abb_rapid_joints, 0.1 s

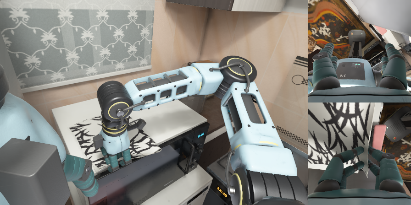R joints -5 112 10 122 -76 82 79, 395 -369 31, 8 -10 -99, -70 70 -13, 0, tips 19 2 126, 19 18 132, -19 18 132, -19 4 121. L joints 155 -4 -111 64 -22 102 -28, 343 -64 282, 0 0 -100, 0 -100 0, 112, tips 19 66 131, 19 -66 131, -19 -66 131, -19 66 131. Torso joints 838. Camera 254 -27 458, 10 -85 -53, -98 -16 7
T_ROB_R: MoveAbsJ [-4.7,111.8,10.1,121.7,-76.5,82.0,79.4], vmax, fine, tool0;
T_ROB_R: g_MoveTo 0.0;
T_ROB_R: Set_thumb [18.7,2.0,125.9];
T_ROB_R: Set_index [18.6,17.7,132.0];
T_ROB_R: Set_middle [-18.6,18.0,132.4];
T_ROB_R: Set_ring [-18.6,3.9,120.8];
T_ROB_L: MoveAbsJ [154.8,-3.9,-111.3,64.1,-22.5,101.8,-27.7], vmax, fine, tool0;
T_ROB_L: g_MoveTo 111.7;
T_ROB_L: Set_thumb [18.6,66.1,131.0];
T_ROB_L: Set_index [18.6,-66.1,131.0];
T_ROB_L: Set_middle [-18.6,-66.1,131.0];
T_ROB_L: Set_ring [-18.6,66.1,131.0];
Set_torso [838.1];

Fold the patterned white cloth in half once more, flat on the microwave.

T_ROB_R: MoveAbsJ [-18.4,115.5,18.2,103.1,-58.0,87.3,64.1], vmax, fine, tool0;
T_ROB_R: Set_thumb [18.7,5.1,124.0];
T_ROB_R: Set_index [18.6,13.7,131.0];
T_ROB_R: Set_middle [-18.6,14.4,130.9];
T_ROB_R: Set_ring [-18.6,6.7,119.0];
T_ROB_L: MoveAbsJ [154.8,-3.8,-111.3,64.1,-22.5,101.8,-27.7], vmax, fine, tool0;
